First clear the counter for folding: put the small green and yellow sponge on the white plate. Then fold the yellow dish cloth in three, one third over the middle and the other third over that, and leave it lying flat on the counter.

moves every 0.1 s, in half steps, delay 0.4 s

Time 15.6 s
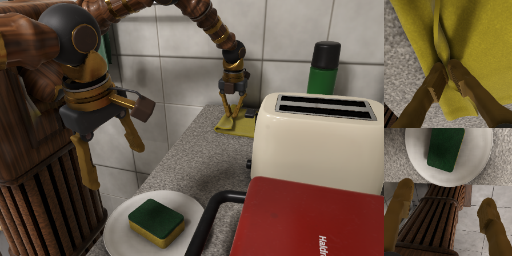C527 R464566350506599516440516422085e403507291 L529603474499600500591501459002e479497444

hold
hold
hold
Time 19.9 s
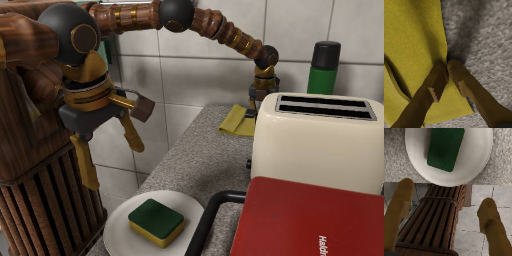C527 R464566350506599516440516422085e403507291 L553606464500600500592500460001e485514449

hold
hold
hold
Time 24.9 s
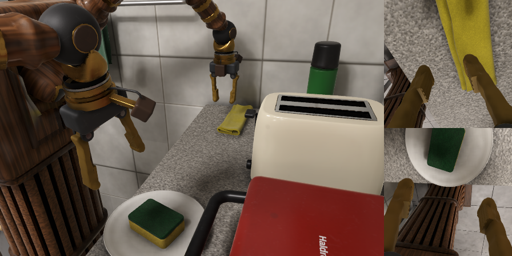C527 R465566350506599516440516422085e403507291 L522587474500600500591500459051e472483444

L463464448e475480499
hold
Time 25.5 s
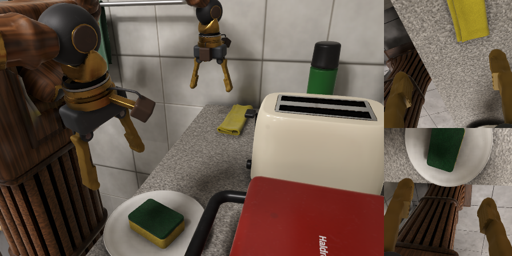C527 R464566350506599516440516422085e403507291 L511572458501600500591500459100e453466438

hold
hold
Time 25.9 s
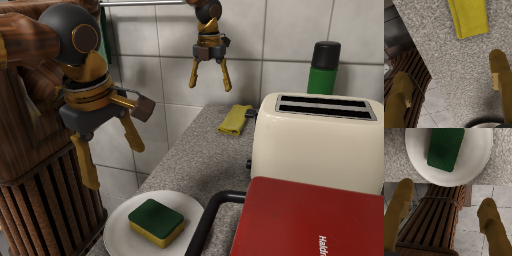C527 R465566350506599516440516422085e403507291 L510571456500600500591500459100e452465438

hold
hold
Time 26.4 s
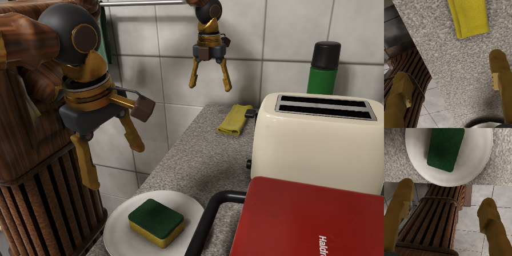C527 R465566350506599516440516422085e403507291 L510571456500600500591500459100e452465438

done
